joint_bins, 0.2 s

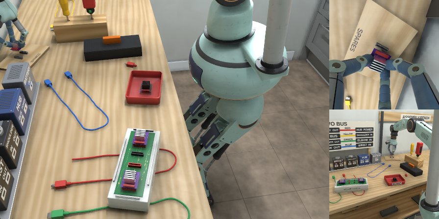R joints 11 58 42 2 71 13, 660 -125 909, 0 0 -100, 91 -41 0, 14, tips 0 -30 146, 8 5 144, -4 5 146. Torso joints 271. Base. Camera 333 843 1444, -14 -71 -69, -98 19 0

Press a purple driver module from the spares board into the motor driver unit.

128 127 127 128 129 128 0 128 128 128 128 128 128 128 128 128 128 128 128 128
